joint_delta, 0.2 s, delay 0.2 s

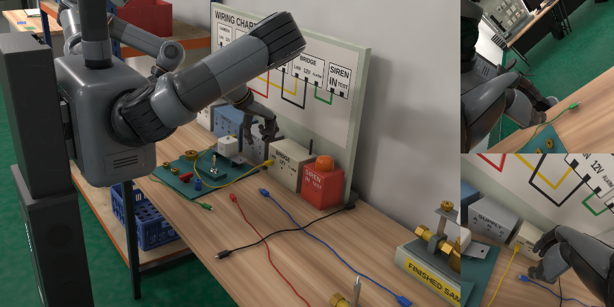R joints 118 54 -107 117 -106 66 -79, 483 -39 165, 0 0 -100, 99 -16 0, 31, tips 16 23 123, 26 71 125, 6 71 125, -13 40 67. L joints 110 105 -122 133 -61 97 40, 248 267 174, 0 0 -100, 100 1 0, 25, tips 17 -26 123, 25 -68 125, 6 -67 124, -13 -40 67. Torso joints 593. Base. Camera -251 -1065 747, 47 76 -45, 85 -52 2

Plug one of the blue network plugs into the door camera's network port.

R482565487513479383322502t500499500i500501500m500500500r500500500 L500499500500499499500501t500500500i500500500m500499500r500500500 B500500500
